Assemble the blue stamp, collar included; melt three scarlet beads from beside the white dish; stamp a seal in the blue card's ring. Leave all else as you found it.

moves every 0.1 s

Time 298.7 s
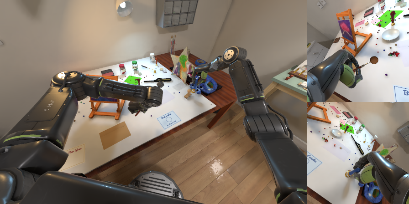C548 R565595377500600500440500580006t515535624i524557625m506556626r490543556l478542551e591576291 L483618340503600506588500452000t518464606i519447608m506455563r490457556l478458551e428557324 E510548

L544521486
Ri498491497m500495498 L543522485500502499500e544517502
L542521485500502499500e543515499
L542521486500502499500e543516496
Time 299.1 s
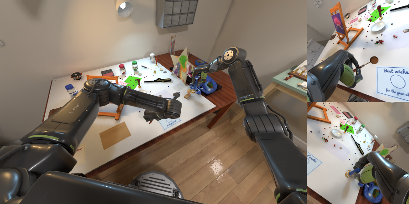C548 R565596377500600500440500580006t515534624i523556626m506555626r490543556l478542551e591577291 L502629334503600506586500449000t518464606i519447608m506455563r490457556l478458551e447565325 E510548

L539521487e540515494
L534520490
L529518493
L524516495
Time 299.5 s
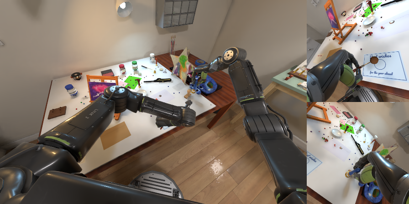C548 R565596377499600500440500580006t515534624i523556626m506555626r490543556l478542551e591577291 L516638330504600506586500449000t518464606i519447608m506455563r490457556l478458551e463571322 E510548

L516512497e516513492
hold
L500500499
hold
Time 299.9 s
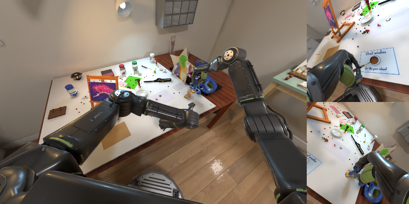C548 R565596377499600500440500580006t515534624i523556626m506555626r490543556l478542551e591577291 L519640329504600506586500449000t518464606i519447608m506455563r490457556l478458551e467575320 E510548

hold
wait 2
L498500500
L497500501
hold
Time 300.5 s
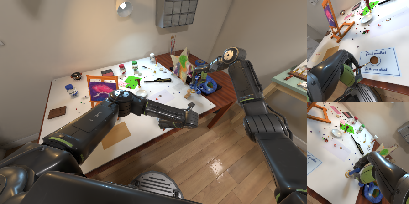C548 R565596377499600500440500580006t515534624i523556626m506555626r490543556l478542551e590577291 L519640330504600506586500449000t518464606i519447608m506455563r490457556l478458551e467575320 E510548

hold
hold
L499499498499500497500
L498500497497500494500
L497500498493500492500
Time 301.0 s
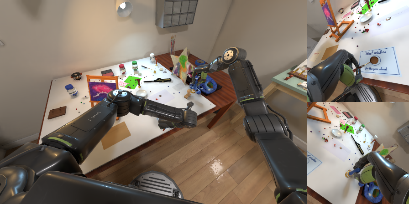C548 R565596377499600500440499580006t515534624i523556626m506555626r490543556l478542551e590577291 L519640329507600505586497449000t518464606i519447608m506455563r490457556l478458551e464575320 E510548

L496500498489499490500
L497500499488499489500
L497499499488500489500
L497498500487500490500
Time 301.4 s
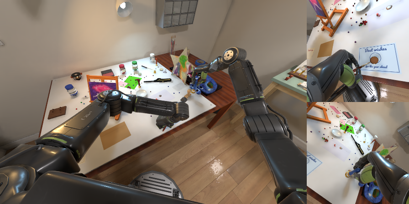C548 R565596377499600500440500580006t515534624i523556626m506555626r490543556l478542551e591577291 L519641328521597489584476452000t518464606i519447608m506455563r490457556l478458551e455576322 E510548

L497498500487500490500
L497498501486500491500
L498498501486500492500
L498497502486500493500
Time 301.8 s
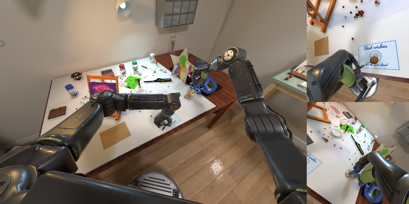C548 R565596377499600500440500580006t515534624i523556626m506555626r490543556l478542551e591577291 L519640328535588468579454460000t518464606i519447608m506455563r490457556l478458551e448578322 E510548

L497496502486500493500
L497496503486500493500
L497497503487500493500
L497497502488500493500
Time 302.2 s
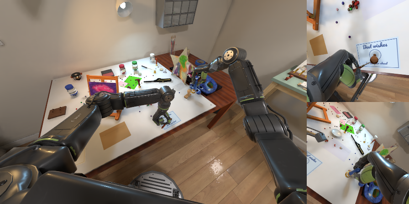C548 R565596377499600500440500580006t515534624i523556626m506555626r490543556l478542551e591577291 L518638329543577452574440470000t518464606i519447608m506455563r490457556l478458551e444580321 E510548

L498497502488500494500
L498497502488500494500
L498497502488500494500
L497497503488500494500t500495497i501506497
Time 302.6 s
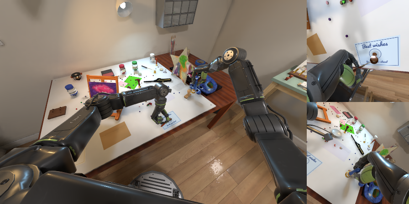C548 R565596377499600500440500580006t515534624i523556626m506555626r490543556l478542551e591577291 L518636330550561438568428484000t518464606i519447608m506455563r490457556l478458551e444582320 E510548

L497496503488500493500
L497496502488500493500
L497497502488500494500
L497497503489501494500
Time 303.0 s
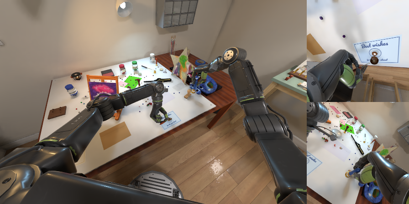C548 R565596377500600500440500580006t515534624i523556626m506555626r490543556l478542551e591577291 L517635331554545429561421496000t518464606i519447608m506455563r490457556l478458551e445584319 E510548

L497497503490500495500
L498497502490500495500
L498498501492500496500
L498499500496500498500
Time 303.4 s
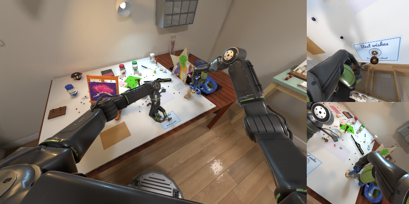C548 R565596377500600500440500580006t515534624i523556626m506555626r490543556l478542551e591577291 L517633333557529423555417509000t518464606i519447608m506455563r490457556l478458551e449584319 E510548

L499499499499500499500
hold
hold
L499498499500500500500
hold
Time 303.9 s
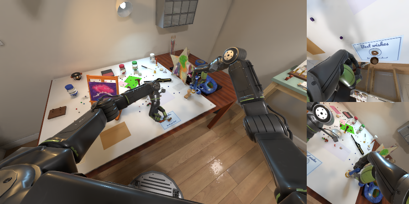C548 R565596377500600500440500580006t515534624i523556626m506555626r490543556l478542551e591577291 L516633333557527423554416511000t518464606i519447608m506455563r490457556l478458551e449585319 E510548

hold
hold
L491498498507501504500e487494503
L483496496515502508500
L476494495520502510500
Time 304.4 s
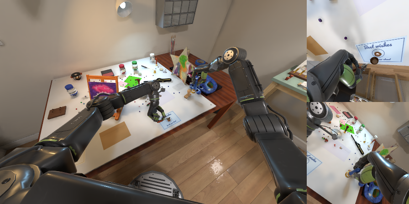C548 R565596377499600500440500580006t515534624i523556626m506555626r490543556l478542551e591577291 L513633332554538425559419501000t518464606i519447608m506455563r490457556l478458551e443582320 E510548

L473493494523502511500
L473494494524503511500
L474494494524503511500
L472494493523503512500
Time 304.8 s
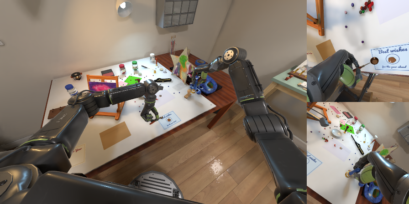C548 R565596377499600500440500580006t515534624i523556626m506555626r490543556l478542551e591577291 L503632331545566440569432476000t518464606i519447608m506455563r490457556l478458551e429577320 E510548

R499499498 L471494492523504512500
R494501494 L468495492523504511500
R489504489 L464496492523505511500
R484505485 L457496491523506511500e472489492
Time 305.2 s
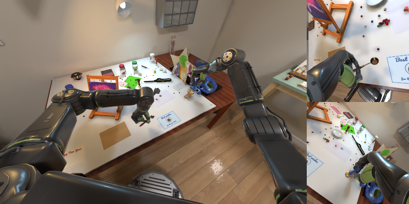C548 R563597375499600500440499580006t515534624i523556626m506555626r490543556l478542551e591579290 L486631329527592470577461449000t518464606i519447608m506455563r490457556l478458551e418573318 E510548

R481507482501500500500 L452497492521507509500e466489487
R478508480 L449498493517508507500e459489481
R476509479 L447499493513508506500
R476509479 L446499494511509505500
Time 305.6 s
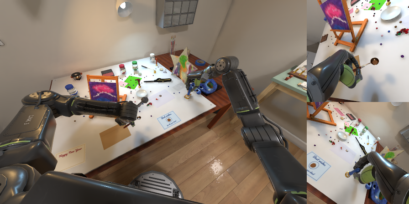C548 R554601368500600501440499580006t515534624i523556626m506555626r490543556l478542551e592586286 L464631327515599494573485433000t518464606i519447608m506455563r490457556l478458551e401568311 E510548

R477509479500500501500 L445499494510509504500
R477508479501500501500 L445499493509509503500t500495498i501506496
R477509478 L446500492508508503500
R478509478 L446500491506508503500
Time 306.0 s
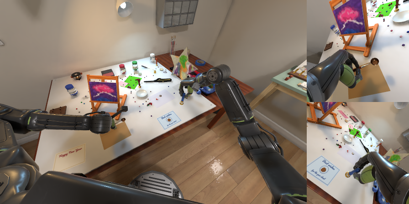C548 R545604360499600503440497580006t515534624i523556626m506555626r490543556l478542551e592593282 L443631326511599505564497423000t518464606i519447608m506455563r490457556l478458551e379562289 E510548

R478509479 L446501490505508502500
R477509479 L446501490503508501500
R478509479501500501500 L446501489501508501500
R479509479 L447501488501508501500e492475436
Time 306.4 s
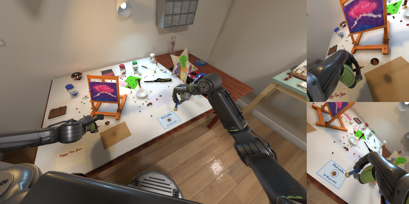C548 R535608352499600503441497580006t515534624i523556626m506555626r490543556l478542551e590599279 L419632323510599509554503416000t518464606i519447608m506455563r490457556l478458551e367551260 E510548

R481509481 L447502488501507500500e499478443
R484511485 L448503492500507499500e502480454
R489514489 L449505496500508500500
R494515494 L454508504500508500500
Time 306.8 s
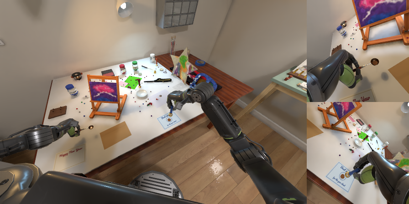C548 R526614344498600504441496580006t515534624i523556626m506555626r490543556l478542551e588604276 L393634320511599509543503410000t518464606i519447608m506455563r490457556l478458551e368542240 E510548

R498515497 L458510512500508500500
R501514499 L464511518500507500500
R502512500501500500500 L469511520500506500500
R501506500 L475510517500505500500
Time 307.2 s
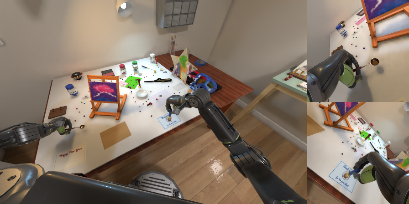C548 R526620344498600504441496580006t515534624i523556626m506555626r490543556l478542551e588606272 L377639327512599507533503406000t518464606i519447608m506455563r490457556l478458551e367541245 E510548

R501501499 L481507513500504500500
R501499499 L490503507
hold
hold
